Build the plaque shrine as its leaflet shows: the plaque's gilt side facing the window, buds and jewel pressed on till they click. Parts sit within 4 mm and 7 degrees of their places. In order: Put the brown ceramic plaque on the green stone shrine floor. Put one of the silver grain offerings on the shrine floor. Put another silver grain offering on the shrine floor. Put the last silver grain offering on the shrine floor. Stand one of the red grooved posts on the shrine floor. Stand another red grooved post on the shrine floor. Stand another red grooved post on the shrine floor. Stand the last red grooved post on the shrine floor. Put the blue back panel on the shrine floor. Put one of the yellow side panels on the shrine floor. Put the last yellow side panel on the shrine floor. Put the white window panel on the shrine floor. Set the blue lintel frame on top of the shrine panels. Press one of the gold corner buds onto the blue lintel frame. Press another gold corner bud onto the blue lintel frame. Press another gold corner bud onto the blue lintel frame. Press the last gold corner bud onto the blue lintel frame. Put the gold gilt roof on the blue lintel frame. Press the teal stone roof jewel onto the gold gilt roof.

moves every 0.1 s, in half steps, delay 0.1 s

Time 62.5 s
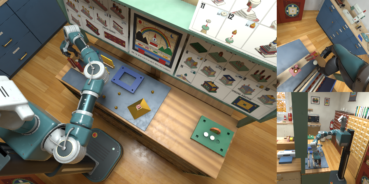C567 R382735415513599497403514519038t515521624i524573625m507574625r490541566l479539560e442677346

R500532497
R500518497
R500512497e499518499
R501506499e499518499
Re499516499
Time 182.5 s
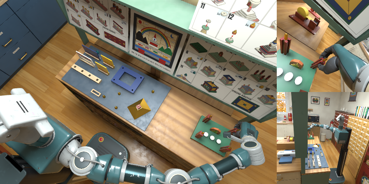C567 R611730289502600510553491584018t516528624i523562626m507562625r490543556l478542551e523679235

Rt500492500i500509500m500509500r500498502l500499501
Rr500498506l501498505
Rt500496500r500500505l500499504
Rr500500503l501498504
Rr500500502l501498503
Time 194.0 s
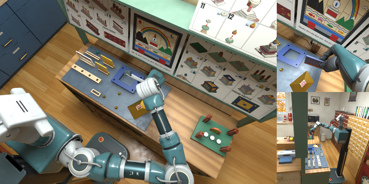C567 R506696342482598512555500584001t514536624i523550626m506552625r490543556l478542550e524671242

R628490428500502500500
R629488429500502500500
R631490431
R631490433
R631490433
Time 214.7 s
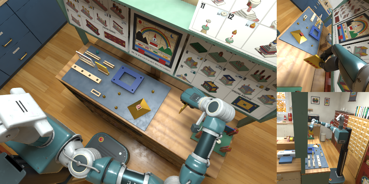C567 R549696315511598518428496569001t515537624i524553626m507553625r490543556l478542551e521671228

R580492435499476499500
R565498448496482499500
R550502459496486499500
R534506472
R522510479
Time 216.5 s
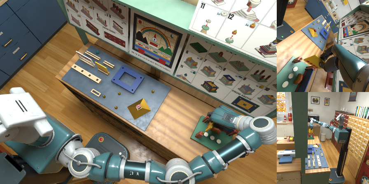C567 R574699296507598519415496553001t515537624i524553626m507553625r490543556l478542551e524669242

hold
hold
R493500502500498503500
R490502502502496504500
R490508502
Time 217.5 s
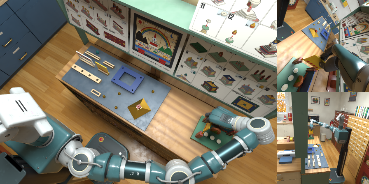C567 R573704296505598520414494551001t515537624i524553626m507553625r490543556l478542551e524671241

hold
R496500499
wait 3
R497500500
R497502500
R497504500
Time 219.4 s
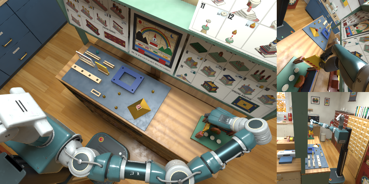C567 R573708296505598520414494551001t515537624i524553626m507553625r490543556l478542551e524673241

R496550499500500500500e501516501
R494554500
R496554499
R496548499499500499500
R496540499
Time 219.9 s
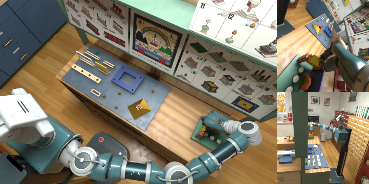C567 R573722296504598520414494551001t515537624i524553626m507553625r490543556l478542551e523679240

R496530499
R496520499
R497512500
R496506502
R494504500
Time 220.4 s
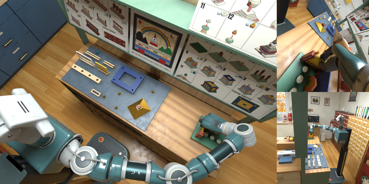C567 R574730296505598519414494551001t515537624i524553626m507553625r490543556l478542551e523681240

hold
hold
R497498500
hold
hold
hold
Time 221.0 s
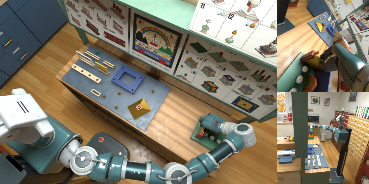C567 R574730296505598519414494551001t515537624i524553626m507553625r490543556l478542551e523682240

hold
R496500499t501506499i499497499m499497499
R496502499t500501500i500499500m500499500
R496504499t500499500i500501500m500501500
Rt500499500i500502500m500502500
Rt500498500i500502500m500502500
Rt500498500i500503500m500503500
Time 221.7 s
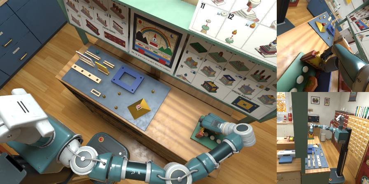C567 R573730296505598519414495551004t515535625i524554626m506555626r490543556l478542551e523682240

Rt500493500i500509500m500508500r500499502l500499501
Rt500490500i500513500m500512500r500497503l501497503
Rt500493500i500510500r500499505l500499504
Rr500499503l500499503
Rr500500502l500501504
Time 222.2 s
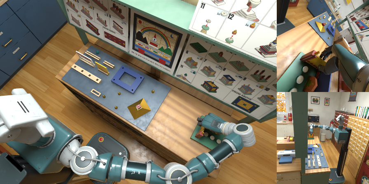C567 R573730296505598519414495551025t515526625i524567626m506566626r490541560l478540554e523682240

Rr500501504l501499505
Rr500500504l501499504
hold
R496494499
R494480500r500499501
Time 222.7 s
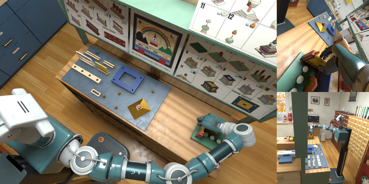C567 R573730296505598519414495551026t515526625i524567626m506567626r490541564l479539559e523682240

R493466502
R489458503r500499501
R482458508r500500501
R465462520499504501500
R446470534499510501500
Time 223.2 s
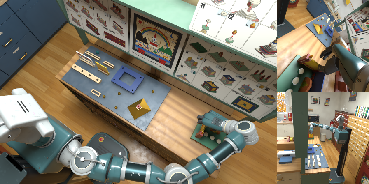C567 R571722298505598519414495551026t515526625i524567626m506567626r490540566l479539559e523680238

R427482549496516502500
R410492561496520502500
R395498571496526504500e490496464
R385500579496532504500e490494469
R380502582495536506500e494496480
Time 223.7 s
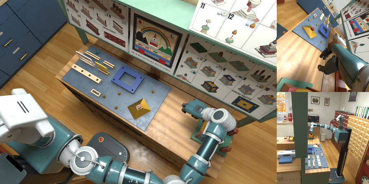C567 R550719312506599513425496566026t515526625i524567626m506567626r490540566l479539559e521679228

R378502583496540507500
R380502582495542509500
R380504582495542509500
R380504585496544507500
R380502585497544509500e515498555
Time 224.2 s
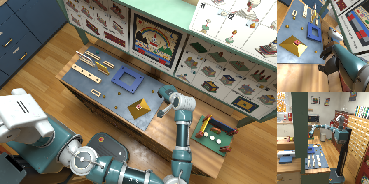C567 R520720333505600505453497588026t515526625i524567626m506567626r490540566l479539559e521679229

R380502582496544510500e516492570
R381502580498546511500e513496589
R382502582498546511500
R381502580499546510500
R381504580499546510500
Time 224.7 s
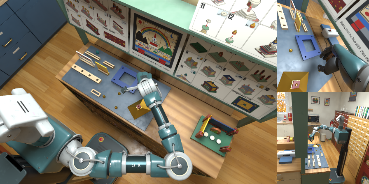C567 R489721354498600502492498600026t515526625i524567626m506567626r490540566l479539559e524678250

R381504580499544510500
R381504580499542510500e465502648
R382502579502542510500
R384502577503540508500
R386504574502536507500
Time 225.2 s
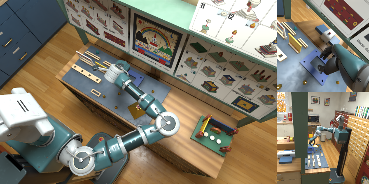C567 R459722375490599504530499596026t515526625i524567626m506567626r490540566l479539559e517679287

R393504570502530507500e422500616
R404502561503524506500e420500597
R422502551503520503500e432506573
R436504542500514503500e438508557
R453510530500508503500e456506538
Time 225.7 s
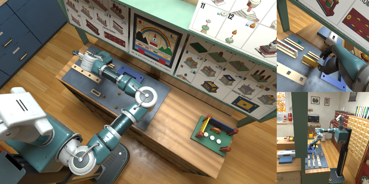C567 R435723391487599508551500586026t515526625i524567626m506567626r490540566l479539559e497680315

R467508521501504501500
R478510512
R485510508
R492512503
R496510502
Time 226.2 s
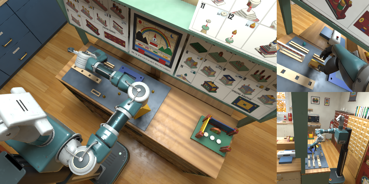C567 R428726395486599508553500585026t515526625i524567626m506567626r490540566l479539559e489682322

hold
R499504499
hold
hold
hold
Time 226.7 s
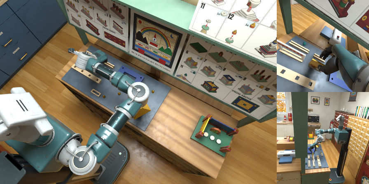C567 R428727396486599508553500585026t515526625i524567626m506567626r490540566l479539559e489683322

hold
hold
hold
R501500499
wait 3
R496514499
R496528499500502500500
R496534499
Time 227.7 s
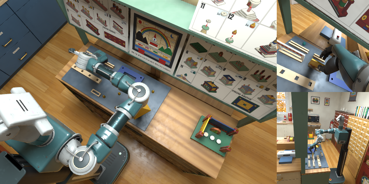C567 R428728396486599508553500585026t515526625i524567626m506567626r490540566l479539559e489684321

R497526500
R499518499
R499510499
R499506499
hold
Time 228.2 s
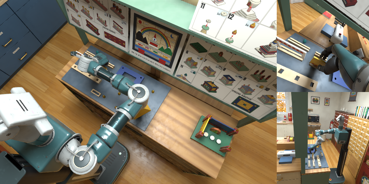C567 R428734396486599508554500584026t515526625i524567626m506567626r490540566l479539559e489687321

hold
hold
Rt500506500i500493500m500494500
hold
Ri500493500m500494500
Rt500505500i500493500m500494500
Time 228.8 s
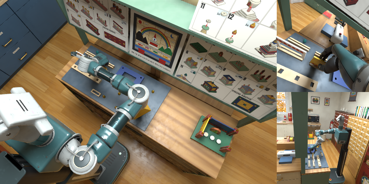C567 R428735396486599508554500584016t515531625i524561626m506562626r490540566l479539559e489688321

Rt500505500i500493500m500494500
Rt500505500i500493500m500494500
Rt500505500i499494499m500494499
Rt500505500m500494499
Rt500504499i499496499m500498499
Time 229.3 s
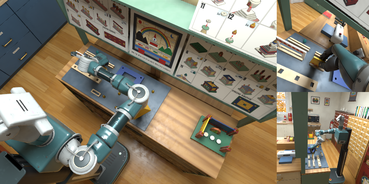C567 R428735396486599509554500584003t515536625i524553626m507554626r490540566l479539559e489688321

Rt501508497i499495498m499498498r500500498l500500499
Rt501511496i499494498m499497498r500500497l501500497
Rt501511496
Rt501511496i498493497m500495498r500500497
R497492497r500500497l501500497
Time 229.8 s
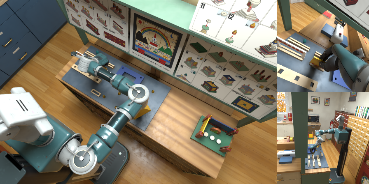C567 R428735396486599508554500584001t515537624i525553626m506554625r490540563l479539557e489688321

R497480497
R499468499i498493498r500500497e500478503
R501462499r500500497l500500498e506472500
R510462493
R523462481
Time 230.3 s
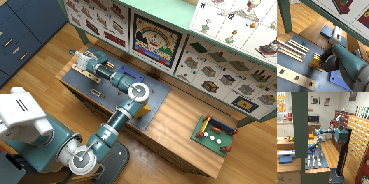C567 R429728395486599509554500584001t515537624i524552626m506553625r491540559l479539553e489684321

R540464469500504500500r499501498l500501499
R558466458500510500500
R577468447500516500500
R594470435499520499500i499494498r500501499l500501499e564484431
R605472426499524499500e570482420
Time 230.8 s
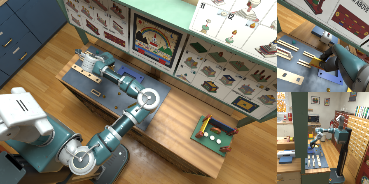C567 R444719385487599510561500579001t514537624i524552626m506553625r490541557l479540552e500680313

R611476423500528500500e565484410
R613480420499530499500r500502499l500501500
R615476421499532499500
R612480421499534499500
R613480423499536499500
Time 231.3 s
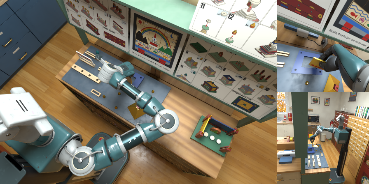C567 R474713366490599513579500561000t515537624i525551626m506553625r490543556l478542551e516677289

R613478423499536499500
R615478421499536499500
R613478420500536497500
R612478421500538497500
R612478421499538499500
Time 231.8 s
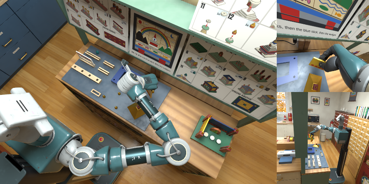C567 R504708345496599516594499533000t515537624i525551626m506553625r490543556l478542551e524676263

R613478423499538499500
R613478423499538499500
R612478421500538497500
R612478421500538497500
R613478423500538497500
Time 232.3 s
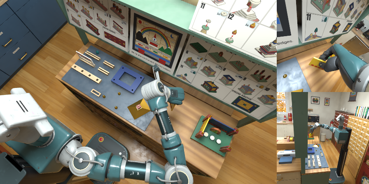C567 R535703325502599516600499499000t515537624i525551626m506553625r490543556l478542551e524676241

R612478424499536499500
R611478423500536500500
R612476421500534497500t503512496
R612478421500532497500
R612478424500530497500
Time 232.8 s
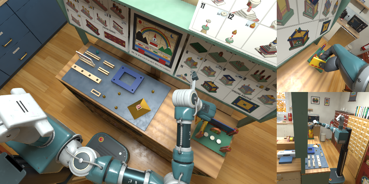C567 R565697305507599514595498468000t515537624i525551626m506553625r490543556l478542551e521675230

R612480424500530497500
R607482427499526499500
R594488435499522499500
R579494445500516497500
R564500455500512497500
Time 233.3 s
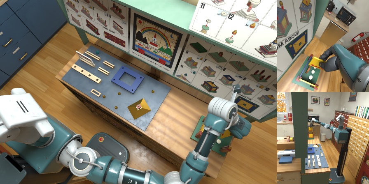C567 R593694287509599512585498447000t515537624i525552626m506553625r490543556l478542551e521674230

R547502467500508497500
R533506479500504497500
R521510487
R512516490
R505516494
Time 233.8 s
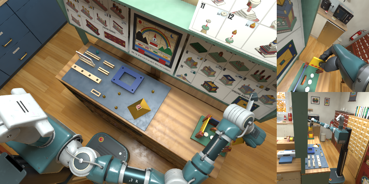C567 R604696280511599511582498443000t515537624i525552626m506553625r490543556l478542551e522675232

R500514497
R497508500
hold
R497500500
hold
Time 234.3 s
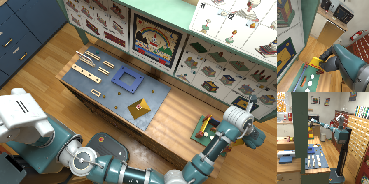C567 R605699279511599511582497443000t515537624i525552626m506553625r490543556l478542551e522675232

hold
Ri497493497m500496498
hold
hold
hold
hold
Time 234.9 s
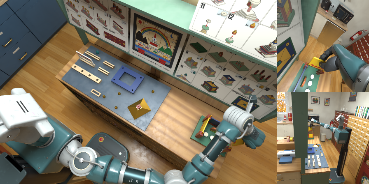C567 R605699279511599511582497443000t515537624i524552626m507553625r490543556l478542551e522676232

R494498500
hold
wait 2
R496498496498504496500
R494502495496506493500
R493508496
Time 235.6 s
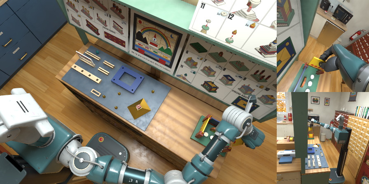C567 R605699279513599510581496441000t515537624i524552626m507553625r490543556l478542551e522676231

R496514499
R497518500
R497518500
R496514499
R496510499
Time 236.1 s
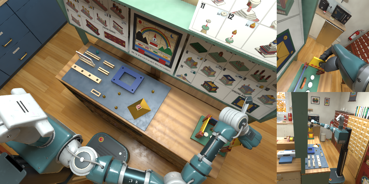C567 R605703279514599509580494441000t515537624i524552626m507553625r490543556l478542551e521677230

hold
Rt502511497i499494498
R497498500
hold
hold
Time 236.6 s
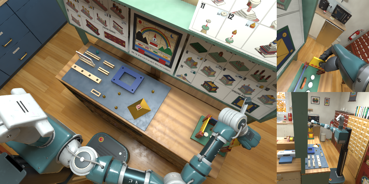C567 R605704279514599509580494441001t515537624i524552626m507553625r490543556l478542551e521677230

R497500500
R499502499
R499504499
R496506499
R496506499
R496504499
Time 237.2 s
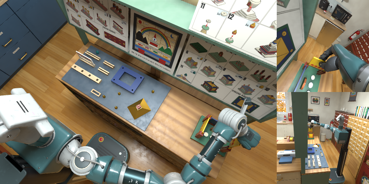C567 R605706279514599509580494441001t515537624i524552626m507554625r490543556l478542551e521677230

hold
hold
hold
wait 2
R497516500
R497536500
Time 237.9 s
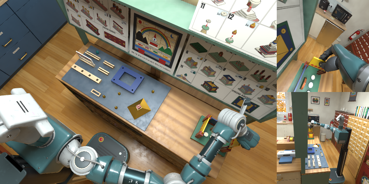C567 R605707279514599509580494441001t515537624i524552626m507554625r490543556l478542551e521678229

R496550499501502499500
R496554499
R496554499504500498500
R496552499
R496546499
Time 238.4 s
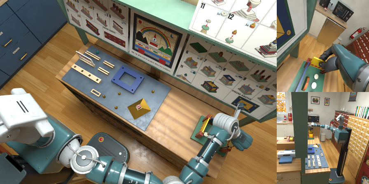C567 R605720279515598511580494440001t515537624i524552626m507554625r490543556l478542551e520680227

R497540500501500499500
R497528500
R496520499
R496510499
R497506500
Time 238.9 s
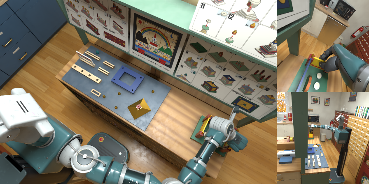C567 R605729279516598512580494440001t515537624i524552626m507553625r490543556l478542551e520682226

R497502500
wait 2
Rt501506498i499497499m499498499
Rt499500500i500499500m500499500
Rt500499500i500501500m500501500
Rt500498500i500502500m500502500
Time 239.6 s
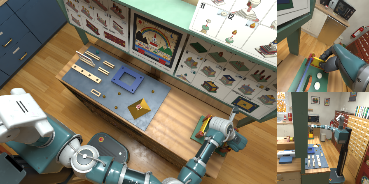C567 R605729279516598512580494440002t515536625i525553626m507554625r490543556l478542551e520683226

Rt500498500i500503500m500503500
Rt500498500i501507501m500503500
Rt501492499i501515499m500508500r500499504l501498502
Rt501489500i500516498m500511500l501498503
Rt500493500i499513498r500498507l500498506
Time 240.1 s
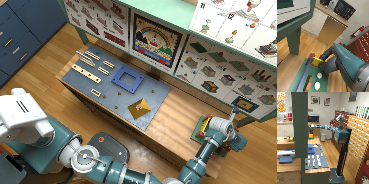C567 R605730279516598512580494440014t515530624i524559627m507560625r490542558l478541552e520683226

Rt500498500i499506499l500499505
Rr500500503
Rr500500502
R497490500r500500502l501500502
R497474500
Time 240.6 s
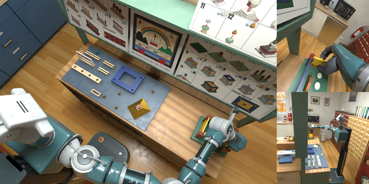C567 R605730279516598512580494440027t515526624i523568625m507567625r490541564l478539558e520683226

R493460502r500500502
R487454505r500499501
R474454514500498500500
R457454525500492500500
R433458542500484500500
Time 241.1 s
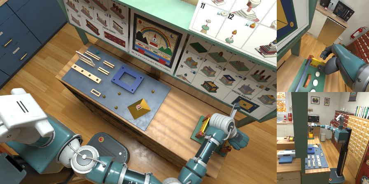C567 R602720281516598512581494441027t515526624i523568625m507567625r490540566l479539559e520681226

R410468558500472500500e494486478
R391478573501460501500e491486475
R379488579501452501500
R375496581503446503500
R379502579502444504500
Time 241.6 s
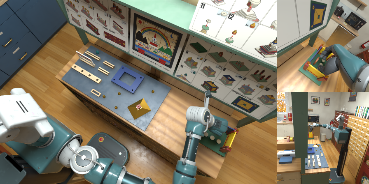C567 R576714298511598516595494469027t515526624i523568625m507567625r490540566l479539559e518678220

R384502577502444504500
R388502576500442503500
R388502573500442503500
R389504572502444504500
R391502573502444504500
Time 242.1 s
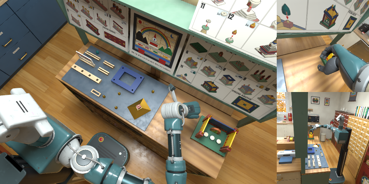C567 R547715317500598519598497518027t515526624i523568625m507567625r490540566l479539559e518679220

R389502574500442503500e512506531
R387502577501442501500e514506543
R381502580501444501500e517508555
R375502583500446503500
R374502585500450503500
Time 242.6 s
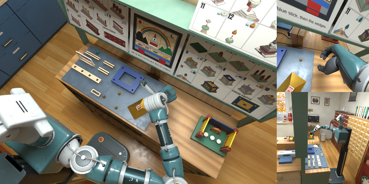C567 R517716336489598516577498564027t515526624i523568625m507567625r490540566l479539559e521681230

R371502585500456503500
R371502585500466503500e508516614
R370502586500478500500e500514629
R368502585e486514643
R370502584e472516647
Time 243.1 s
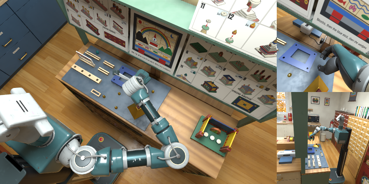C567 R484716358483598511554500584027t515526624i523568625m507567625r490540566l479539559e524685259

R370502584e458508647
R370502584e444502645
R370502584501500501500e428504638
R370504584e419500627
R370504584
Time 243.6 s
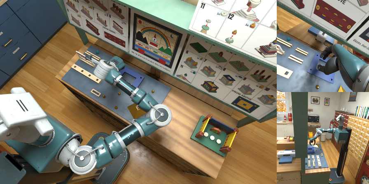C567 R451717380482598511554500584027t515526624i523568625m507567625r490540566l479539559e511687298

R371504582500500500500
R371502582
R378506578e394476581
R388510570e403448565
R407512561e410446552
